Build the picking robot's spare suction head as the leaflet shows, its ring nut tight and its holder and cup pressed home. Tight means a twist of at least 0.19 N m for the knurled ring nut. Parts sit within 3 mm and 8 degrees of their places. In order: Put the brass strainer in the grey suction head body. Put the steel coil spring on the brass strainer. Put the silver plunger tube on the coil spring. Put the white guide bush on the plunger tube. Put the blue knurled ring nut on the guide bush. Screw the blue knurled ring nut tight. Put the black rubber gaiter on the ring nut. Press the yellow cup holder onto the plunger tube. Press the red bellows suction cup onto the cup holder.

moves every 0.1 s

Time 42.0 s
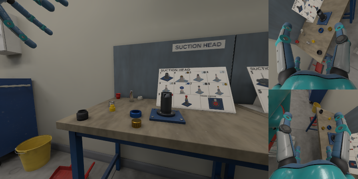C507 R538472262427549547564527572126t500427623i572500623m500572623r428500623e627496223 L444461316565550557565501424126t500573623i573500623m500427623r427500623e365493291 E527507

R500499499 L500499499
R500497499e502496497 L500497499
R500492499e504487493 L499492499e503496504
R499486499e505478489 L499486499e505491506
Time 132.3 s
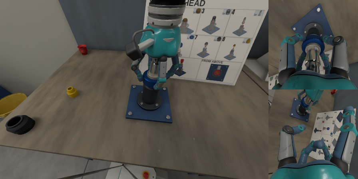C548 R565502296439571536551500586056t500465623i587500615m500534623r517500579e640457219 L512542304500600500401500489056t500535623i535500623m500466623r466500622e445467318 E516548

L500499499500492500500t500502500i502500500m500498500r498500500
L500499499500484500500t500503500i503500500m500497500r497500500
L499499499500468501500t500504500i504500500m500496500r496500500
L499499499500453501500t500504500i504500500m500495500r495500500
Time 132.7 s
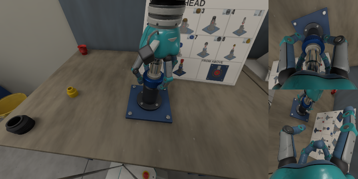C548 R565502296439571536551500586056t500465623i587500615m500534623r517500579e640457219 L511542304500600500410500456063t500538623i538500623m500463623r462500622e444468318 E516548

L500499500500446501500i504500500
L500499500500444500500t500502500
L500499500500444500500
L499498499500444501500m500499501r499500501
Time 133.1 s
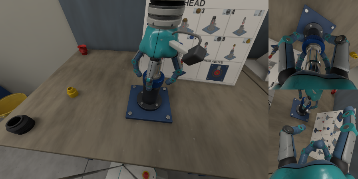C548 R565502296439571536551500586056t500465623i587500615m500534623r517500579e640457219 L512542304500600500472500404068t500541623i541500623m500460622r459500622e444470318 E516548

L500498499500444501500
L500499499500445501500
L500499500500445500500
L500498500500444500500
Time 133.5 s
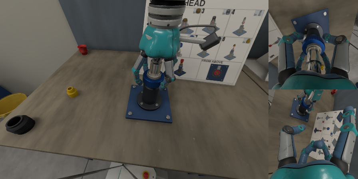C548 R565502296439571536551500586056t500465623i587500615m500534623r517500579e640457219 L512542304500600500551500414069t500541623i541500623m500459623r459500623e443472318 E516548

L499498499499444501500e498502500
L499499499499444501500
L500499499500444501500
L500499499500444501500
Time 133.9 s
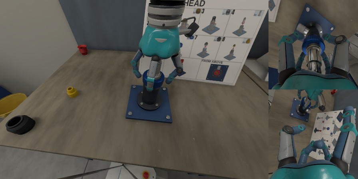C548 R565502296439571536551500586056t500465623i587500615m500534623r517500579e640457219 L512542304500600500598500479069t500541623i541500623m500459623r459500623e443474318 E516548

L500499499500444501500
L500499500500444501500
L500499499500445501500
L500498499500445501500
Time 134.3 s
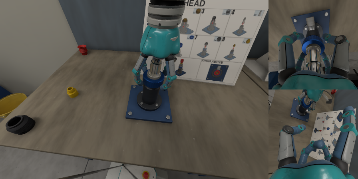C548 R565502296439571536551500586056t500465623i587500615m500534623r517500579e640457219 L512542304500600500582500558069t500541623i541500623m500459623r459500623e442477317 E516548

L500498499500444501500
L500499499500444501500
L499499499500444501500
L499499499500444501500
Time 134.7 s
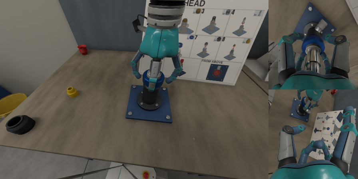C548 R565502296439571536551500586056t500465623i587500615m500534623r517500579e640457219 L511542304500600500513500599069t500541623i541500623m500459623r459500623e441481317 E516548

L500498500500445501500
L500499499500445501500
L500499499500444500500
L500499499500448500500
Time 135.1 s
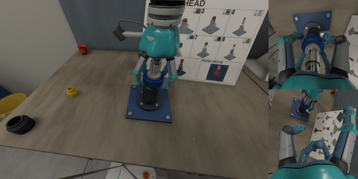C548 R565502296439571536551500586056t500465623i587500615m500534623r517500579e640457219 L512542304500600500437500577069t500541623i541500623m500459623r459500623e441485316 E516548

L500498500500467501500
hold
L500499499500498500500
hold
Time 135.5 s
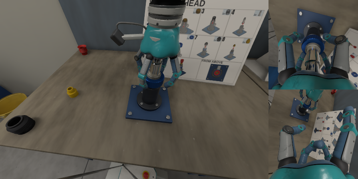C548 R565502296439571536551500586056t500465623i587500615m500534623r517500579e640457219 L512542304500600500423500563069t500541623i541500623m500459623r459500623e441487315 E516548

hold
L500498500500501500500t500496500i496500500m500504500r504500500
L500498500500503500500t500488500i488500500m500512500r512500500
L499499500500508500500t500497500i495500500m500505499r505500499
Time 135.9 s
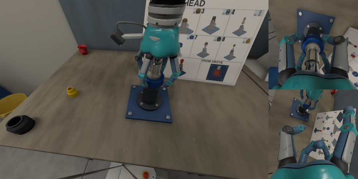C548 R565502296439571536551500586056t500465623i587500615m500534623r517500579e640457219 L512542304500600500425500566057t500535623i536500623m500464624r464500624e441487315 E516548

L499499499500516500500t500498500m500503500r502500500
L500499499500532499500t500499500i498500500m500502500r502500500
L500499499500547499500t500493499i491500498m500510498r510500498
L499499499501553499500t500488497i484500496m500516496r516500496
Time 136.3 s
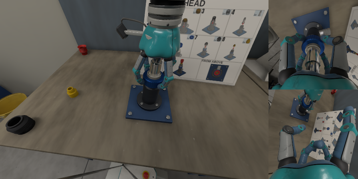C548 R565502296439571536551500586056t500465623i587500615m500534623r517500579e640457219 L512542304500600500469500595055t500534623i535500623m500465623r466500623e441484316 E516548

L500499500501555499500t500487496i482500495m500519494r519500494
L500499500500555499500
L500498499500555499500
L499498499501555499500
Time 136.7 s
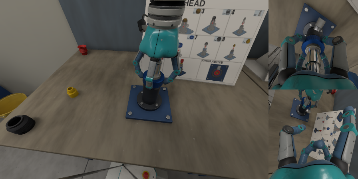C548 R565502296439571536551500586056t500465623i587500615m500534623r517500579e640457219 L512542304500600500547500588054t500533623i534500623m500466623r467500623e441480317 E516548

L500498499501555499500
L500499500500555499500
L499498500500555499500
L499498500500555499500
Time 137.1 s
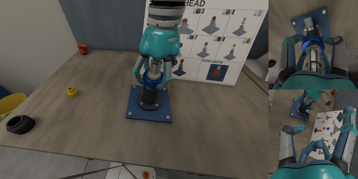C548 R565502296439570536551500586056t500465623i587500615m500534623r517500579e640457219 L512542304500600500596500527054t500533623i534500623m500466623r467500623e442477318 E516548

L500499500500555499500
L500499500500555499500
L499498500500555498500
L500499500500555498500
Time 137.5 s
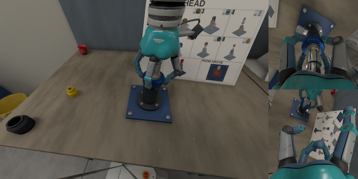C548 R565502296439570536551500586056t500465623i587500615m500534623r517500579e640457219 L511542304500600500586500448054t500533623i534500623m500466623r467500623e443474318 E516548

L500499500500555499500
L500498500500555499500
L500499500500555499500
L500499500500555499500
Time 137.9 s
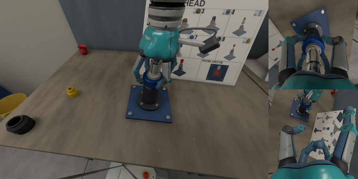C548 R565502296439571536551500586056t500465623i587500615m500534623r517500579e640457219 L512542304500600500522500402054t500533623i534500623m500467623r467500623e444472318 E516548

L500498500500555499500
L500499500500555499500
L500499500500552499500
L500498499500533499500
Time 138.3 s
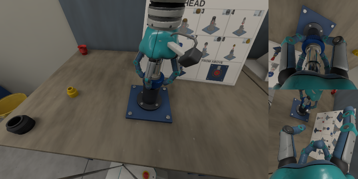C548 R565502296439571536551500586056t500465623i587500615m500534623r517500579e640457219 L512542304500600501450501413055t500535623i534500623m500467623r467500623e444470318 E516548

L500498499499514500500
Lm500516496r517500495
L500499499500502500500
hold
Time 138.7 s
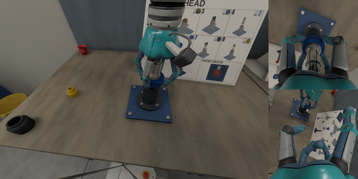C548 R565502296439571536551500586056t500465623i587500615m500534623r517500579e640457219 L512542304500600500446500416055t500535623i534500623m500467623r467500623e444469318 E516548

Lt500484495i479500493m500520494r521500493
L500499499500503500500t500477492i471501488m500529488r530501487
L500499499500506500500t500477491i470501487m500530487
L500499499500510500500t500477491i470501487r531501486
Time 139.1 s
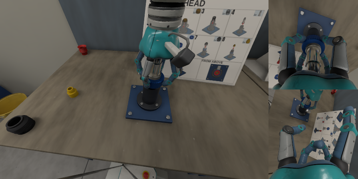C548 R565502296439571536551500586056t500465623i587500615m500534623r517500579e640457219 L512542304500600500442500418053t500534623i534500623m500467623r467500623e444469318 E516548

L500498499500514500500i470501487
L500498499500518500500
L500498499500519499500
L500498499500514499500
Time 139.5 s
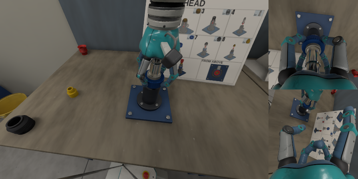C548 R565502296439571536551500586056t500465623i587500615m500534623r517500579e640457219 L512542304500600500427500431053t500533623i533500623m500467623r467500623e444469318 E516548

hold
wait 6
Lt500488496i484501495m500516495r516501495
Lt500499500i499500500m500501500r501500500
Lt500502500i501500500m500499500r499500500
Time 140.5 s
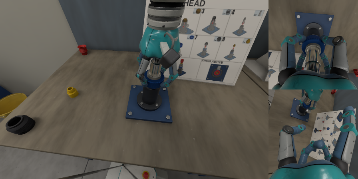C548 R565502296439571536551500586056t500465623i587500615m500534623r517500579e640457219 L512542304500600500426500432054t500534623i534500623m500466623r466500623e444469318 E516548

L500498499t500503500i503500500m500498500r498500500
Lt500503500i504500500m500497500r497500500
Lt500507500i507500500m500492500r493500500
Lt500506500r493500500
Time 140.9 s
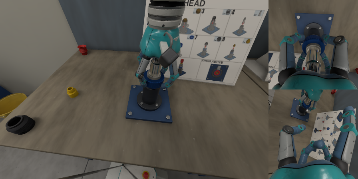C548 R565502296439571536551500586056t500465623i587500615m500534623r517500579e640457219 L512542304501600500424500435062t500538623i538500623m500463623r462500623e444469318 E516548

Lm500495500r495500500
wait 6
L499499499
hold
hold
hold
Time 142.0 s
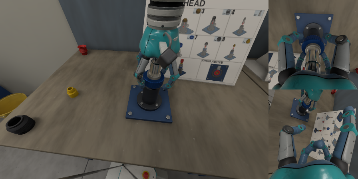C548 R565502296439571536551500586056t500465623i587500615m500534623r517500579e640457219 L511542304500600500424500435071t500542623i542500623m500458623r458500623e444469318 E516548

Le498506500
Le495523498
Le492535496
L500499500e493539493
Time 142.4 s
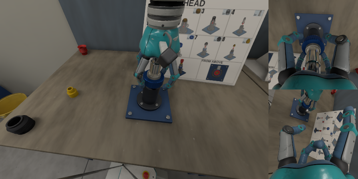C548 R565502296439570536551500586056t500465623i587500615m500534623r517500579e640457219 L511542304500600500424500435071t500542623i542500623m500458623r458500623e442477318 E516548

Le495539491
Le497538489
Le499538486
L500498500e501537484
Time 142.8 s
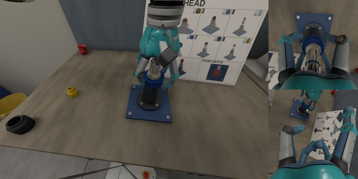C548 R565502296439571536551500586056t500465623i587500615m500534623r517500579e640457219 L512542304500600500424500435071t500542623i542500623m500458623r458500623e440493313 E516548

L499489500
L499475499e502486506
L500460500e503469513
L500451500
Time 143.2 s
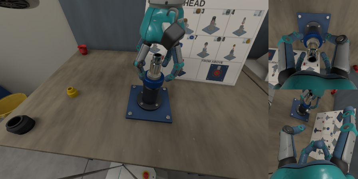C548 R565502296439571536551500586056t500465623i587500615m500534623r517500579e640457219 L511533304500600500424500435071t500543623i542500623m500458623r458500623e441491314 E516548

L494451502500497499500
L484457506500493496500
L472472510500489493500
L461488514499486491500
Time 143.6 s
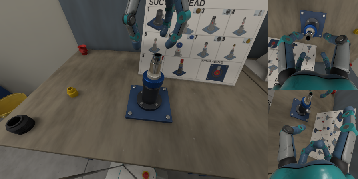C548 R565502296439570536551500586056t500465623i587500615m500534623r517500579e640457219 L505516306506600501431505428071t500543623i542500623m500458623r458500623e434483317 E516548

L454499515499485490500
L453504514500484490500e436515487
L453508512500484491500
L453510510499484491500
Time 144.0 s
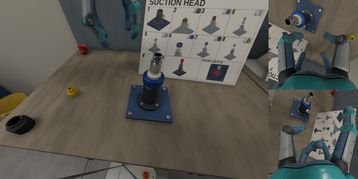C548 R565502296439570536551500586056t500465623i587500615m500534623r517500579e640457219 L486517312521598503450513414071t500543623i542500623m500458623r458500623e407489312 E516548

L453512509500484490500
L453513508500484490500
L453514505500485490500
L453515503500485490500
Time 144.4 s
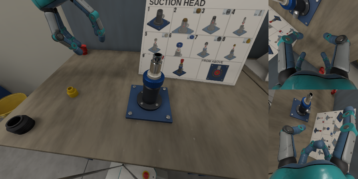C548 R565502296439570536551500586056t500465623i587500615m500534623r517500579e640457219 L466523316534594509474518405071t500543623i542500623m500458623r458500623e379490296 E516548

L453516501500484491500
L453516500500484491500
L455516497500485490500e462480444
L457516494500485491500
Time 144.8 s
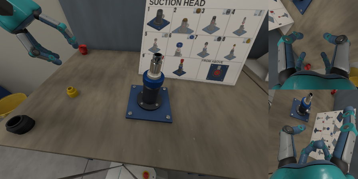C548 R565502296439570536551500586056t500465623i587500615m500534623r517500579e640457219 L447530316544588518499520402071t500543623i542500623m500458623r458500623e359483272 E516548

L459515492499486491500
L461514490500487492500
L463514488500487492500e486483454
L464514484500487492500e490496450
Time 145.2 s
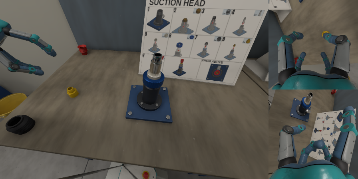C548 R565502296439570536551500586056t500465623i587500615m500534623r517500579e640457219 L431536313551582527520519404071t500543623i542500623m500458623r458500623e350473252 E516548

L463514480499486492500e493505443
L464513474499485492500e498509437
L464512469500484491500e503507431
L468510463500484491500e510507427
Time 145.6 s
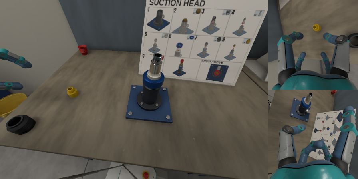C548 R565502296439570536551500586056t500465623i587500615m500534623r517500579e640457219 L416542303555575537542513410071t500543623i542500623m500458623r458500623e349475226 E516548

L473508458500484491500e522516419
L482505454500484491500e537525414
L490502452500485491500e551526415
L499503459500486491500e553521432
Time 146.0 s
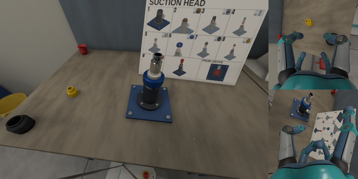C548 R565502296439571536551500586056t500465623i587500615m500534623r517500579e640457219 L407544284555567550563506423071t500543623i542500623m500458623r458500623e364483190 E516548

L507508470499488492500e549520452
L509508483499492495500e534516474
L505504494e515508490
Le503502498
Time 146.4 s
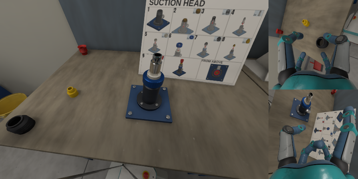C548 R565502296439570536551500586056t500465623i587500615m500534623r517500579e640457219 L410547276553563556573500431071t500543623i542500623m500458623r458500623e379490177 E516548

hold
hold
hold
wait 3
Lt500497500i512500500m500502500r511500500
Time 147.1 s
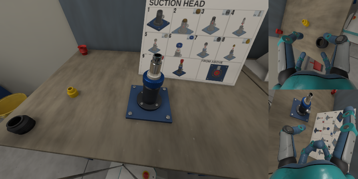C548 R565502296439571536551500586056t500465623i587500615m500534623r517500579e640457219 L410548276553563556572500431071t500543623i542500623m500458623r458500623e379490177 E516548

Li512500501r508500503
Li520500498r514500500
Li519500497r519500495
Li517500496m500501500r519500494
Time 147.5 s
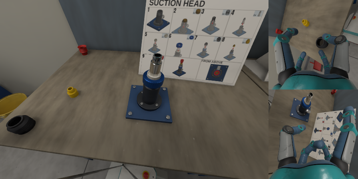C548 R565502296439570536551500586056t500465623i587500615m500534623r517500579e640457219 L410548276553563556572500431067t500540623i560500622m500459623r471500623e379490177 E516548

Li512500497r518500493
Li509500498r517500491
Li507500499r516500490
Li506500499r515500489
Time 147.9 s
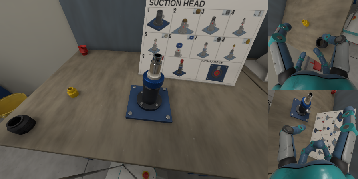C548 R565502296439570536551500586056t500465623i587500615m500534623r517500579e640457219 L410548276553563556572500431067t500540623i574500619m500460623r493500614e379490177 E516548

Li506500499r514500488
Li506500498r513500487
Li506500498r512500486
L501501501i503500499r505500493
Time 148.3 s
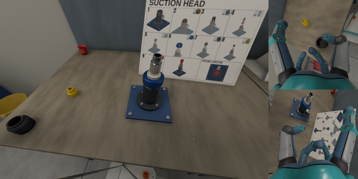C548 R565502296439571536551500586056t500465623i587500615m500534623r517500579e640457219 L410548276553563556572500431067t500540623i581500618m500460623r508500599e379490177 E516548

L503511502i502500499r505500493
L506522504i502500499r504500493
L508528505i502500499r504500493
L508529505r504500493
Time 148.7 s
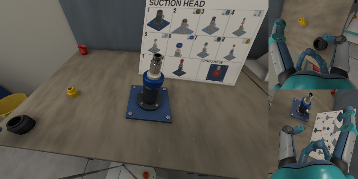C548 R565502296439571536551500586056t500465623i587500615m500534623r517500579e640457219 L412556278554563556572500431067t500540623i583500617m500460623r513500591e380496179 E516548

L506527504i502500500r503500493
L504523503i502500500r503500493
L502513501i502500499r502500494
Li502500499r501500495
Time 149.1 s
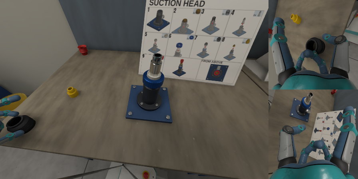C548 R565502296439571536551500586056t500465623i587500615m500534623r517500579e640457219 L414566279553563556572500431067t500540623i586500616m500460623r517500583e382503182 E516548

L500499500r500500496
Lr500500497
Lt500491500m500507500
Lm500506501
Lt500491501
